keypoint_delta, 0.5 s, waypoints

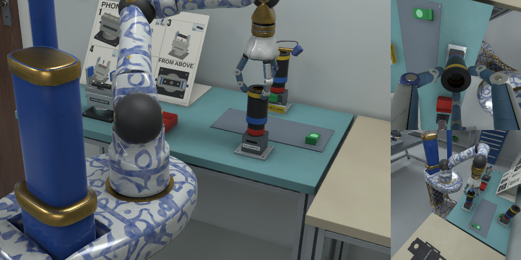R 178 581 1393, 0 100 0, -71 0 -71, 53, tips 0 -35 147, 31 17 147, -29 18 146. Base. Camera 1619, 1 45 89, 100 -2 0

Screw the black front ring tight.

R500500500516500499482500499t500493500i506504500m494503500 B500500500
